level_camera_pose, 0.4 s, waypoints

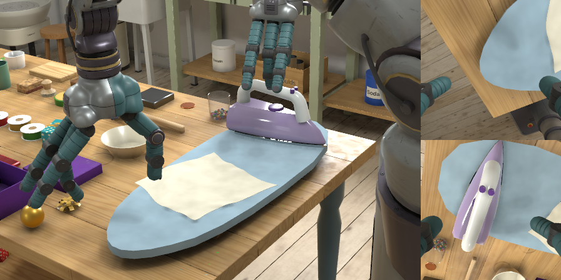R 147 617 1700, -1 100 1, -31 1 -95, 138, tips 0 -91 232, 37 164 206, 0 75 234, -37 164 206. L -227 682 1255, 1 100 0, 90 0 44, 138, tips 0 91 232, 37 -164 206, 0 -75 234, -37 -164 206. Camera 866, -2 43 90, 100 4 0
R537654675499600501469501405138t500500500i500500500m500500500r500500500 L443670564501600500590500544138t500500500i500500500m500500500r500500500

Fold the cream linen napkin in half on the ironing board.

R531648665499600501490501401108t500516500i500499500m500485500r500499500 L448669570501600500598499518108t500485500m500515500
